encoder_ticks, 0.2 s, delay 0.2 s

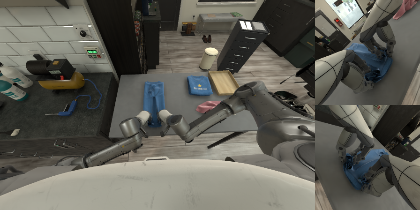R joints 55 41 -114 126 -11 -71 105, 415 -44 19, 8 5 -100, 89 44 9, 6, tips 16 35 135, 26 57 136, 7 57 136, -11 52 131. L joints 8 30 -62 126 -9 -70 46, 414 47 18, 8 -4 -100, -88 46 -9, 12, tips 15 -32 134, 26 -60 136, 6 -60 135, -11 -54 132. Torso joints 819. Base. Camera 123 -4 684, 54 -3 -84, -5 -100 0
2673,2518,756,3478,1925,1241,3241,6,16,35,135,26,57,136,7,57,136,-11,52,131,2134,2386,1340,3477,1945,1249,2568,12,15,-32,134,26,-60,136,6,-60,135,-11,-54,132,819,0,0,2048

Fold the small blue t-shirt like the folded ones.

2672,2518,754,3475,1927,1243,3241,0,18,49,132,24,52,134,6,50,134,-11,52,131,2133,2387,1340,3472,1945,1251,2568,0,17,-42,134,25,-59,135,6,-52,135,-11,-52,132,819,0,0,2048
